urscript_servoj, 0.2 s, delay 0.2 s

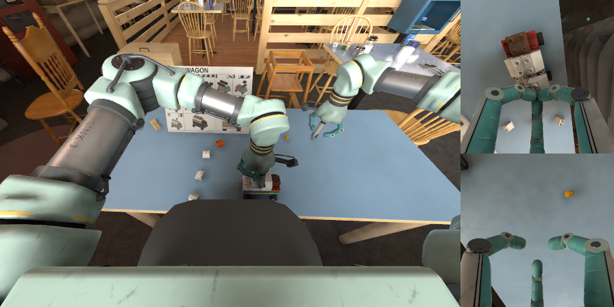R joints 102 51 -107 89 -113 98 -131, 535 -346 849, 0 0 -100, 73 -69 0, 40, tips 0 -28 133, 24 14 133, -25 14 133. L joints 98 1 -100 108 -113 93 -88, 355 -81 832, -2 0 -100, -97 -23 1, 3, tips 0 10 132, 9 -5 132, -8 -5 132. Torso joints 254. Base. Head 0 52. Camera 101 -3 1282, 62 0 -79, 0 -100 0
servoj([1.7797, 0.8882, -1.8752, 1.5453, -1.9641, 1.7164, -2.2820]) # right
rq_move(183) # right
set_thumb([0.000, -0.028, 0.133]) # right
set_index([0.024, 0.014, 0.133]) # right
set_middle([-0.025, 0.014, 0.133]) # right
servoj([1.7120, 0.0100, -1.7426, 1.8906, -1.9653, 1.6297, -1.5375]) # left
rq_move(249) # left
set_thumb([0.000, 0.010, 0.132]) # left
set_index([0.009, -0.005, 0.132]) # left
set_middle([-0.008, -0.005, 0.132]) # left
set_torso([0.254])
set_base([0.000, 0.000, 0.0000])
set_head([-0.0008, 0.9006])

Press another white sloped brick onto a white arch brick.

set_middle([-0.024, 0.014, 0.133]) # right
servoj([1.7067, 0.0089, -1.7413, 1.8883, -1.9684, 1.6237, -1.5350]) # left
rq_move(255) # left
set_thumb([0.000, 0.001, 0.126]) # left
set_index([-0.003, 0.002, 0.122]) # left
set_middle([0.004, 0.002, 0.122]) # left
set_base([0.000, 0.000, -0.0004])
set_head([0.0016, 0.9001])
